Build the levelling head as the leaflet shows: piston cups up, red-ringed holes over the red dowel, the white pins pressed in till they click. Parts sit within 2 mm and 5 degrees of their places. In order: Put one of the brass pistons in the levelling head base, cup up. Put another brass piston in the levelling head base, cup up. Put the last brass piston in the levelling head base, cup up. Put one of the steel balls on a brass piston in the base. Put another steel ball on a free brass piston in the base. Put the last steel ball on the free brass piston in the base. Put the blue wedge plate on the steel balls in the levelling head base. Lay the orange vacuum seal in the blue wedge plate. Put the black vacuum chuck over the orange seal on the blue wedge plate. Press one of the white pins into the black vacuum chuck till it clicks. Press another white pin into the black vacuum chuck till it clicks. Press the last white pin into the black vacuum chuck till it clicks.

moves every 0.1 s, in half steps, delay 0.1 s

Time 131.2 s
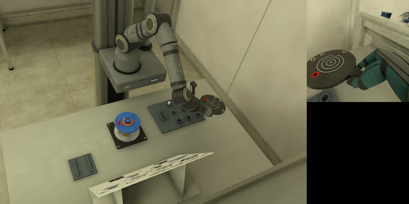C548 R593732450526580555588504452011t514522605i513554605m505538552e530656497

R476492509504454499500
R475494510504454499500t501519494
R474494513505456496500
R474494515505456496500
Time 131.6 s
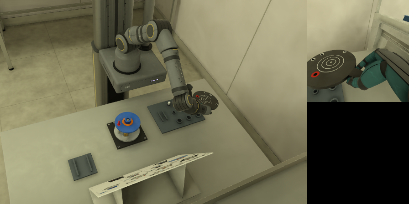C548 R589731452509578561598505479011t514522605i513554605m505538552e531661491

R474492518505456496500
R471492518504456499500
R468492518504456499500
R466490519504456499500
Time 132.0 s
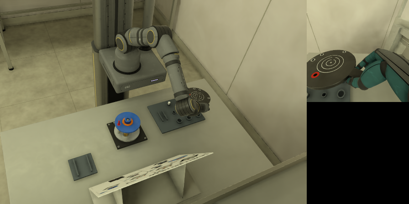C548 R583730455491577563599503510011t514522605i513553605m505539552e532666487

R463490521504456499500
R465488520504460499500
R474490515504472499500
hold
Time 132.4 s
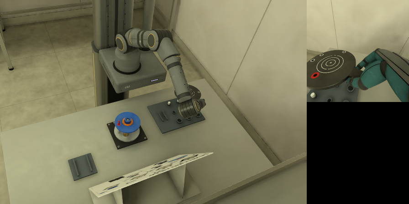C548 R577729458477577560595502533011t514522605i513553605m505539552e533668486

hold
hold
Rt500519494
hold
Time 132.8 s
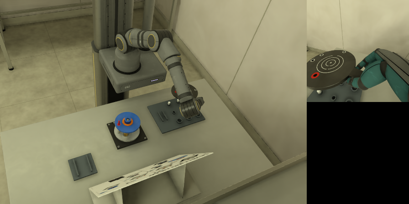C548 R575728459474576559592502538011t514522605i513553605m505539552e533668486

hold
R498498501
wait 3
Rt501522492i503482493
Rt502525491i504479491
hold
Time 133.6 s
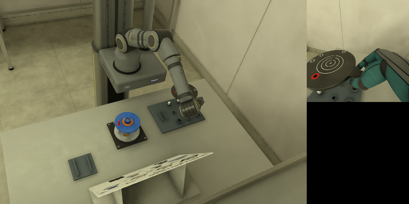C548 R575728459474576560592502538011t513522605i513553605m505539552e533668486

Ri504479491
Rt502526490
hold
R498498501501500502500
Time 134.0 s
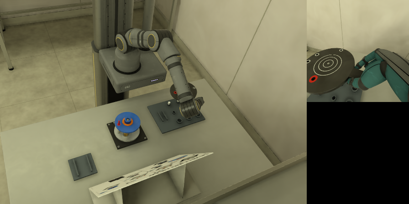C548 R575728459474576560592502538011t512522605i516553605m505539552e533668486

hold
Rt505526490 B500494500
R499496498503500500500 B500483500
B501470501
